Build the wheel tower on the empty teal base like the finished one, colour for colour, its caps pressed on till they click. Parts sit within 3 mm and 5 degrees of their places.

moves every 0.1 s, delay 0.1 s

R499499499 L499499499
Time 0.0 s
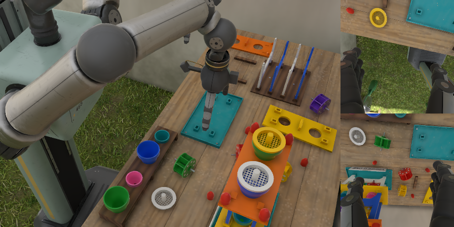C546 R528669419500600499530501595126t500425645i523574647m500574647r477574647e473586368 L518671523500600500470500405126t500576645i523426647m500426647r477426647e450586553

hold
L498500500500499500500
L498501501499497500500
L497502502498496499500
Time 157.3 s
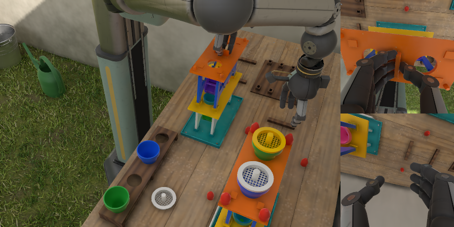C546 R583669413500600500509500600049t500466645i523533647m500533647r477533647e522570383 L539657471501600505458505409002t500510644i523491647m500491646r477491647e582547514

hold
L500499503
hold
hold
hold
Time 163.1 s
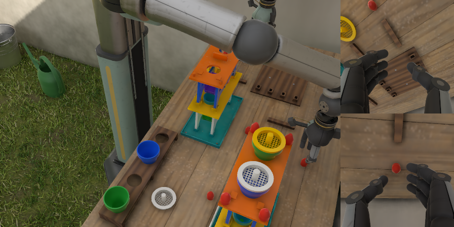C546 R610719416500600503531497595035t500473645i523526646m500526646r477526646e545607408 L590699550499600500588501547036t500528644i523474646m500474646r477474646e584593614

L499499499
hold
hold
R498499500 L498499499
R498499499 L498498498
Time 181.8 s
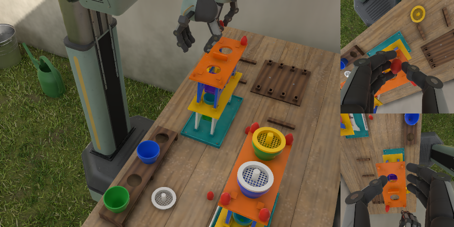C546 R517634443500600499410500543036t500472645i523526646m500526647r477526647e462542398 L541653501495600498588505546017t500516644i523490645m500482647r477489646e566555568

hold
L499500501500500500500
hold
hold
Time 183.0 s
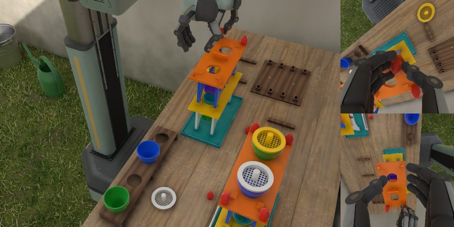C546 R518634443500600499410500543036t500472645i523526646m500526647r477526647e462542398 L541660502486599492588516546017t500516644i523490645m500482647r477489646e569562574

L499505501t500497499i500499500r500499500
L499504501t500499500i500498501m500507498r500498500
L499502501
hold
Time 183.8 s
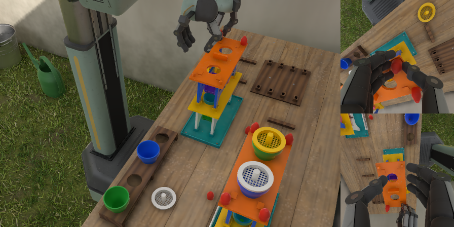C546 R517634443500600499410500543036t500472645i523526646m500526647r477526647e462542398 L541662502487599492588516546017t500517645i523488646m500482647r477488646e570564573

hold
hold
R508505502 Lt500498499m500504498
R519512503 Lt500499500m500501500
R529519505 Lt500501500i500499501m500499500r500499500
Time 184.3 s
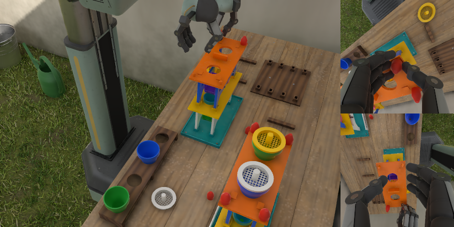C546 R519635443500600499410500543036t500472645i523526646m500526647r477526647e463543398 L541661502487599492588515546017t500517645i523488645m500482647r477488646e570564573

R536522506
R540525506500500500500 Lt500501500i500498500m500499500r500498500
R542527506 Lt500502500i500498500m500499500r500498500
R542527506500500500500e540515520 Lt500504500i500496500m500496500r500495500
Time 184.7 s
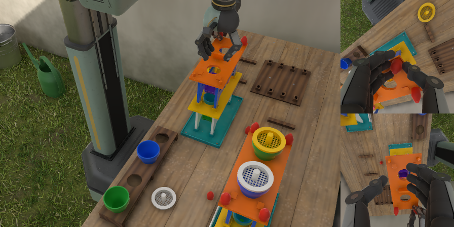C546 R534644445499600500410499543036t500472645i523526646m500526647r477526647e479547404 L541662502486599492588516546020t500518645i523487646m500480647r477487646e570564573

R542527506e539516523 L499498500t500508500i500490500m500494499r500490500
R541528506500500500500e537520522 L499489501t500510500i500487501m500492499r500487501
R540531506e536524523 L500478502500500499500
R535535505 L504472509501501498500m500497500
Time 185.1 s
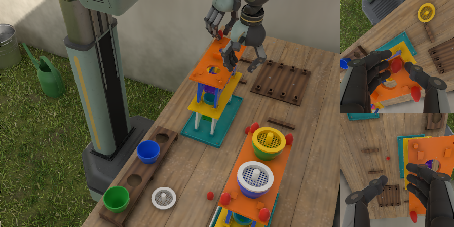C546 R553657448497600500410498543036t500472645i523526646m500526647r477526647e496554413 L541660502486599492588516546032t500525645i523478646m500475647r477478646e569563574

R529540505 L509473518502502498500i500497500
R520545503501500500500 L516486528502503497500
R512549502 L522503537502504497500r500499500
R505551501 L525513540502504497500e497509534
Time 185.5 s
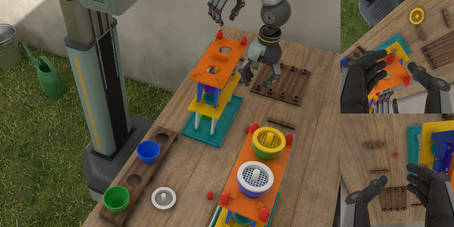C546 R567675450496600501410497543036t500472645i523526646m500526647r477526647e509568422 L546650509490599494589511543040t500529645i523472647m500472647r477473647e566557583

R501551500 L524515540502503496500e496510533
R498551499500500500500e509542503 L523516539502503496500e496512532
R498548499e507544503 L521516537502503496500
R498544500e506540505 L518518530502503497500
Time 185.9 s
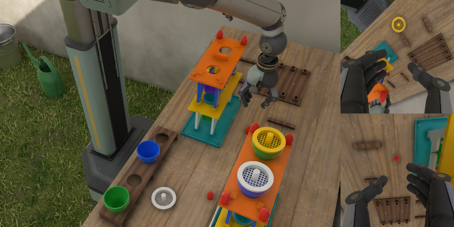C546 R568698451496600501410496543036t500472645i523526646m500526647r477526647e514584424 L557657527494600497592506539040t500529645i523472647m500472647r477472647e564562599

R498540500500500500500e504536508 L514521524502503497500
R499531499e504529508 L508521515
R499523499 L503519507501501498500
R498512500 L500511502
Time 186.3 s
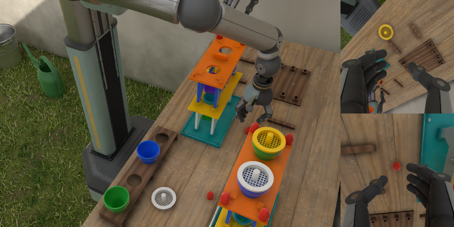C546 R568716450495600501410495543036t500472645i523526646m500526647r477526647e515599427 L563666538498600499593502535040t500529645i523472647m500472647r477472647e563568607

R498503500
hold
hold
R498507499501500500500
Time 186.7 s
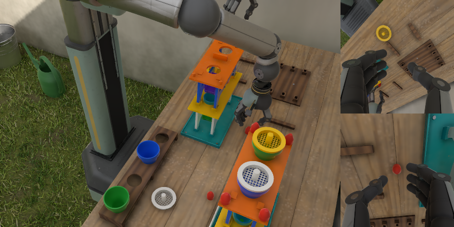C546 R568719451495600501410495543036t500472645i523526646m500526647r477526647e515602427 L564669539499600500594501535040t500529645i523472647m500472647r477472647e563570607

R497515499e497520501
R497519499501500500500
R498519499
R498516500
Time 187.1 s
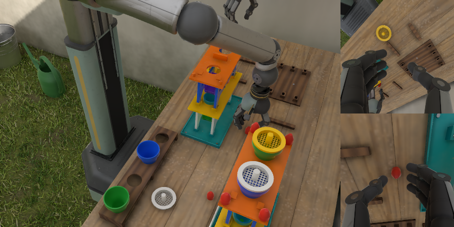C546 R568724450495600502410495543036t500472645i523526646m500526647r477526647e515608428 L564669539499600500594501535040t500529645i523472647m500472647r477472647e564570606

R498511500
R499505499
hold
hold
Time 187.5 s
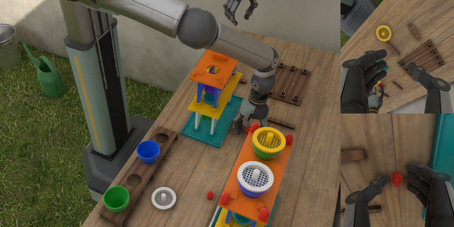C546 R568730450495600502410495543036t500472645i523526646m500526647r477526647e515612430 L564669539499600500594501535040t500529645i523472647m500472647r477472647e563570607

Rt500502500i500499500m500498500r500498500
Rt500505500i500495500m500494500r500495500
Rt500509500i500492500m500491500r500492500
Ri500490500m500494500r500495500
Ri500495500m500494500r500495500
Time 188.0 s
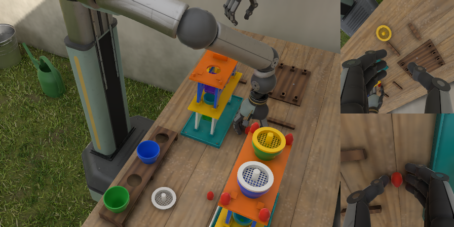C546 R568730450495600502410495543027t500476645i523522647m500521647r477521647e515612430 L564669539499600500594501535040t500529645i523472647m500472647r477472647e564570606

Ri500499500m500499500r500498500
Rt500503499i500500499m500497499r500498500
Rt500506498i500498499m500496499r500498499
R498498500t500503499i500499500m500497499
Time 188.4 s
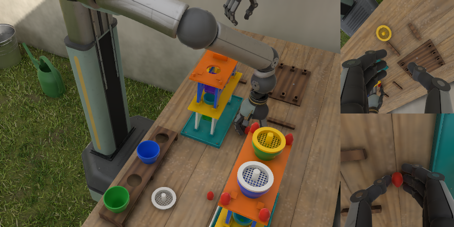C546 R568730450495600502410495543020t500480645i523517647m500518647r477517647e515612430 L564669539499600500594501535040t500529645i523472647m500472647r477472647e564570606

R498490500t500503499i500499500m500496499
R499479499
R499467499t500503499i500499500
R499459500
